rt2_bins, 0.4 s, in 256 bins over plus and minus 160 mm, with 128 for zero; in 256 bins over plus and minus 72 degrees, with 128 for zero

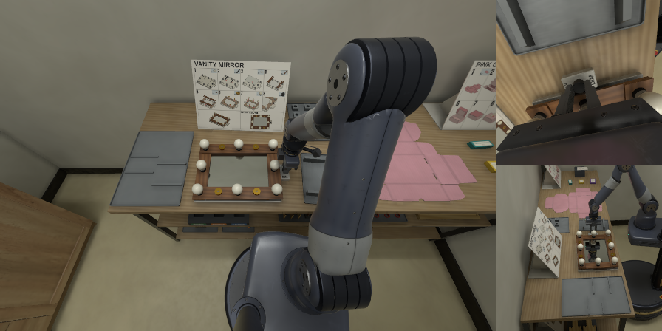R 435 98 852, 0 0 -100, -98 -20 0, 23. Base. Camera 9 167 1515, 52 10 -85, 20 -98 0

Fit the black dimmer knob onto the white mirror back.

0 128 128 121 128 128 128 254 128 128 128
